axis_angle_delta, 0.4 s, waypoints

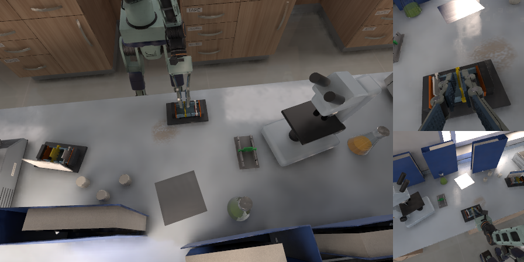R 486 162 70, 76 0 -65, 0 -100 0, 14. Base. Camera 996 169 831, -44 4 -90, 11 99 -1

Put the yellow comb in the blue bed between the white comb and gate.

position: -1.2 -0.1 2.2; rotation: 0.04 1.00 0.05 0.7
base: 0.0 0.0 0.0
